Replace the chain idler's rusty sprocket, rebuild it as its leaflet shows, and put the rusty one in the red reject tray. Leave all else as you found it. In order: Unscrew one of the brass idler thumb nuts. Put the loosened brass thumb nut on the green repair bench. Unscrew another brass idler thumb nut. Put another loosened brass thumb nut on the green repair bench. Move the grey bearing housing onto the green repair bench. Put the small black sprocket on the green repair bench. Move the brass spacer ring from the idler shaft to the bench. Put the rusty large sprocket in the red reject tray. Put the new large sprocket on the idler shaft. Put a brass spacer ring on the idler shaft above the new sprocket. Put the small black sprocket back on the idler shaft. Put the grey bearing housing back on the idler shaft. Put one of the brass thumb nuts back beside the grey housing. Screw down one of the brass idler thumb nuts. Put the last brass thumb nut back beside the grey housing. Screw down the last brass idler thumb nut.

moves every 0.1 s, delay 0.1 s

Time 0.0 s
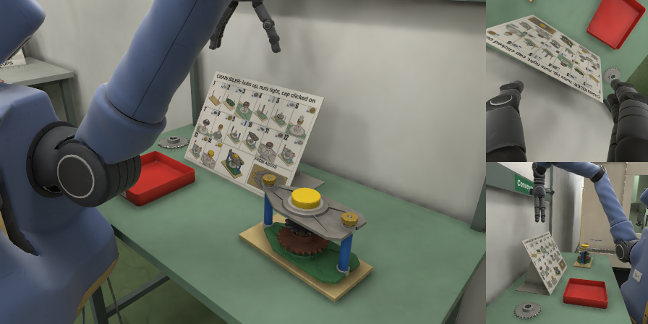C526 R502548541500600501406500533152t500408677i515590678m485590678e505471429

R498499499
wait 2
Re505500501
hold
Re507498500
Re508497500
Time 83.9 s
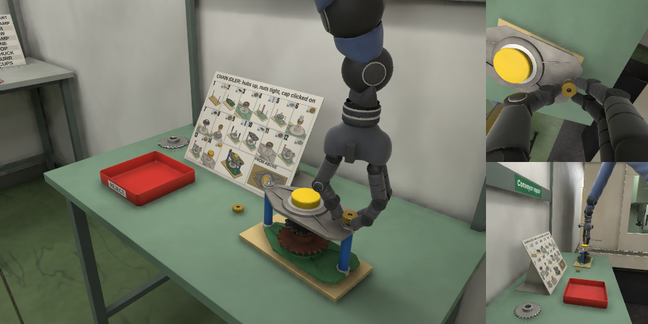C526 R549601406500600499590500456017t500480676i515521678m485518678e492417397

hold
R500498501
Rt500518493i500484494m500486495
R500497501500502500500t500508497i500493498m500494498
R501497501500505500500t500499500i500501500m500501500
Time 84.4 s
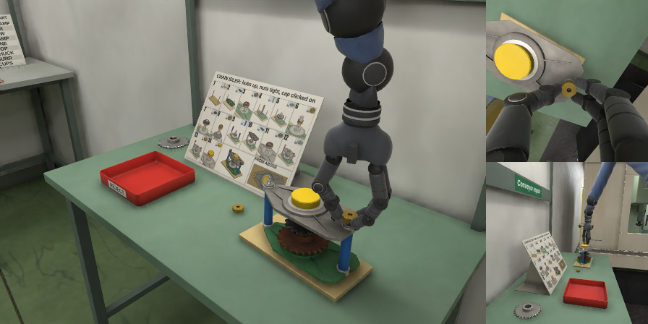C526 R549601405499600499591500459017t500480676i515521678m485518678e492417398

R501498501500515499500t500498500i500502500m500502500
R501498501501526499500t500498500i500503500m500503500
R500498501501538500500t500498500i500504500m500504500
R500499500500547500500t500495500i500505500m500506500
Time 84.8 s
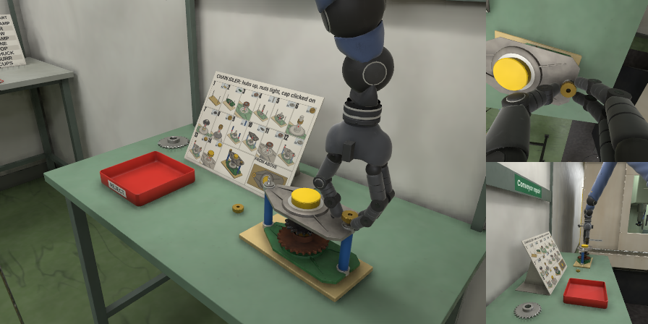C526 R550601406500600500576500435024t500476677i515523678m485522678e492417395

R500499500500550500500i500503500m500505500
R500499500500551500500m500503500
R500498500500551500500
R500498500500551500500
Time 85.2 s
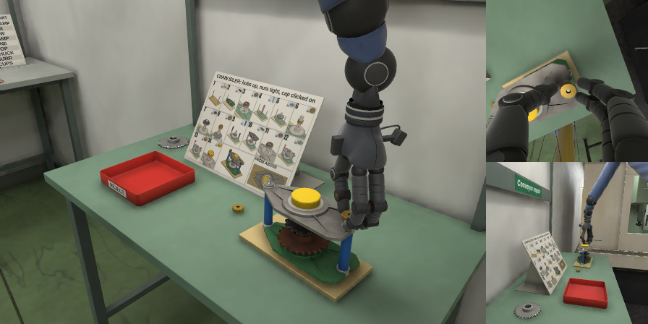C526 R550601406499600500511500401032t500472677i515527678m485527678e493420383

R500498499499551500500
R499499499499551500500
R499499499500552500500
R500499499500551500500
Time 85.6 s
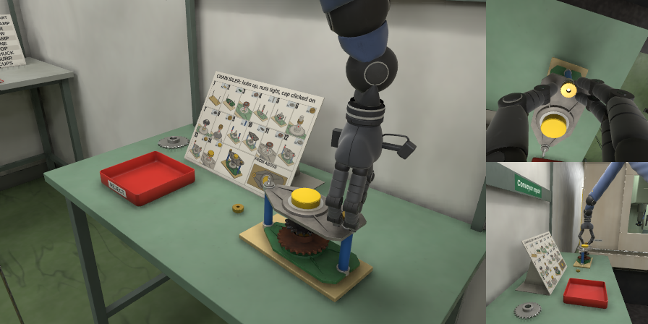C526 R550601406499600500439500421033t500472677i515527678m485527678e494423372

R500498499499551500500
R500498499499551500500
R499498499499551500500
R499499498500551500500
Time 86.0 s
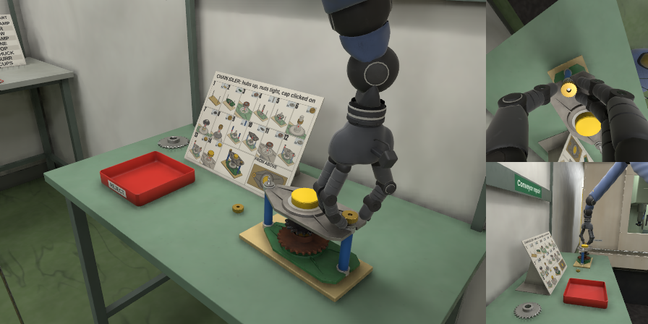C526 R551601406500600501401500487033t500472677i515527678m485527678e494428361

R498499499500551500500
R498499499499549500500
R498499499499549500500
R499498499500549500500
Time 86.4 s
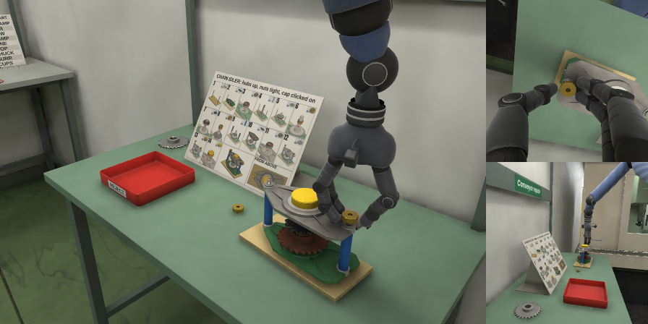C526 R550601406500600500419500559033t500472677i515527678m485527678e495433352

R499498499500549500500
R498499499499548500500
R498499500499548500500
R498499501500549500500
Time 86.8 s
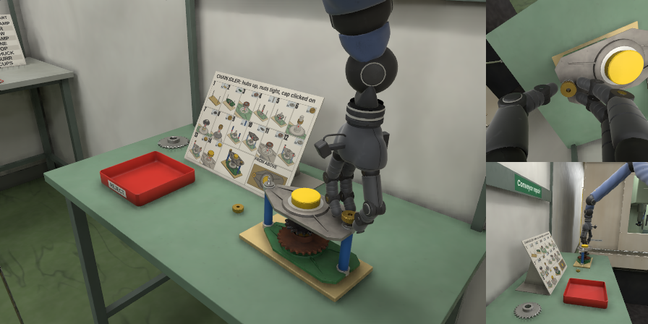C526 R550601405500600500479500598033t500472677i515527678m485527678e495439344

R498499500500549500500
R498498500500549500500
R498498501500548500500
R498499502500548500500
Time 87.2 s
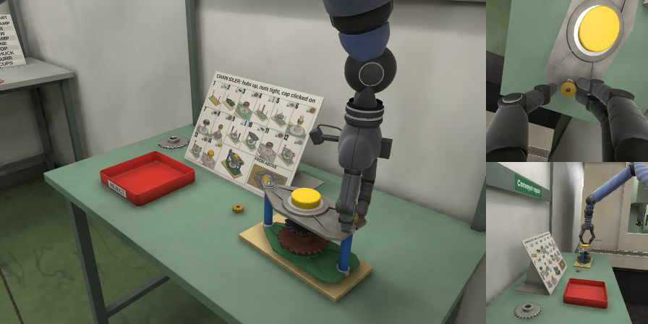C526 R550601405500600500551500586033t500472677i515527678m485527678e496445337

R499499502500546500500
R499499501500538500500
R499499501500528500500
R498498501500515500500
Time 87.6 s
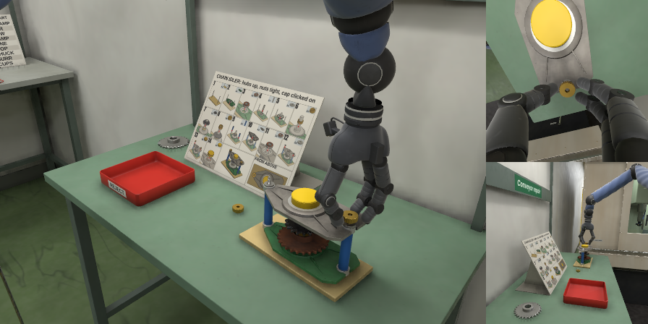C526 R550601406500600500592500540033t500472677i515527678m485527678e496451332

R498498500
hold
hold
R499499500499498500500t500506500i500495500m500495500
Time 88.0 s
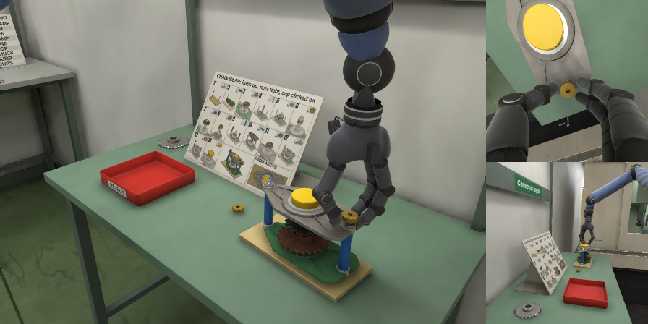C526 R550601406500600500595500532033t500472677i515527678m485527678e496452331

R498499500500495500500t500512500i500488500m500488500
R498498500500489500500t500505500i500496500m500496500
R499498499500481500500t500505498i500497499m500497499
R500498499500469500500t500512494i500492496m500492496
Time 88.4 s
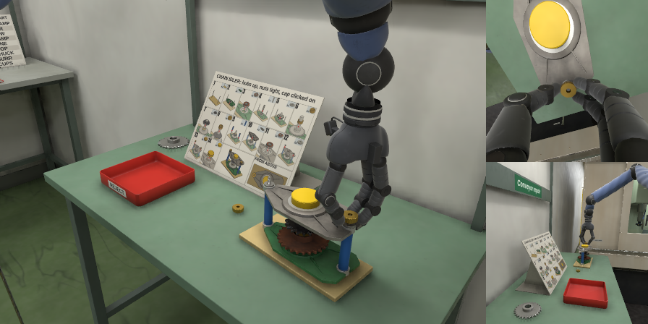C526 R550601405500600500590500543022t500477678i515521679m485521679e496451332

R500498499500458500500t500519491i500486494m500486494
R500498499500454500500t500519491i500486494e502492512
R501497499500453500500t500520492i500485495m500485495
R501497500500451500500
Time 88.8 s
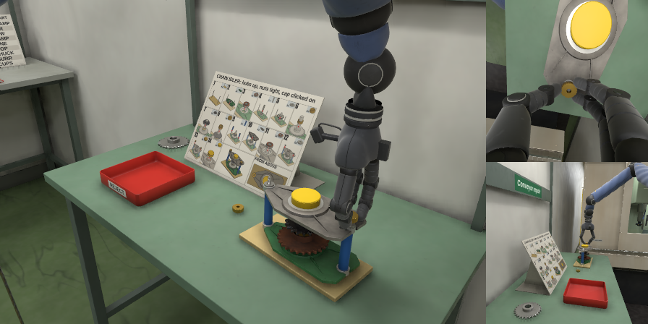C526 R550601405500600500548500588018t500480676i515520677m485520677e496447336

R501497500500451499500
R502498500501450499500
R502498500500450500500
R502498501500450500500
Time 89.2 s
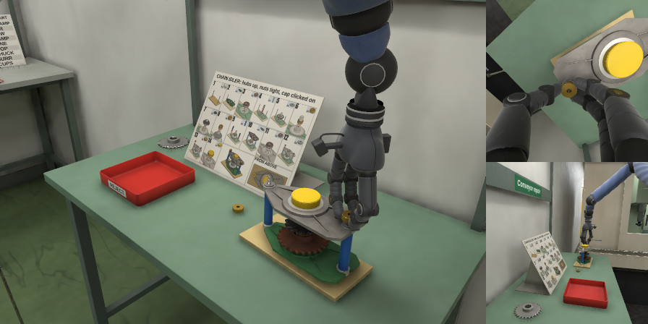C526 R550601405500600500476500597018t500480676i515520677m485520677e495441342

R502498501500450500500
R501498501500450500500
R501498501500451499500
R500498501501451499500
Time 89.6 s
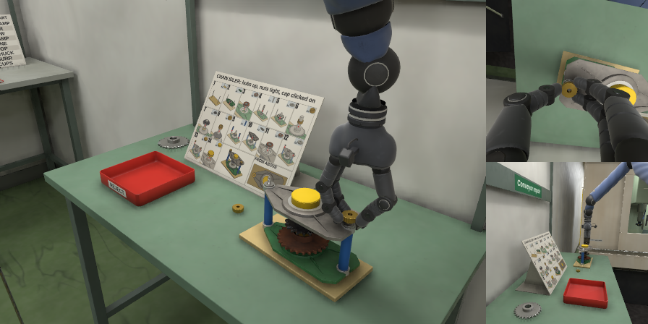C526 R551601405499600500416500554017t500480676i515521678m485520678e495435351

R500498501500450500500
R500498502500450500500
R499498502500450500500
R499498502501451499500t500518492i500484494m500484494
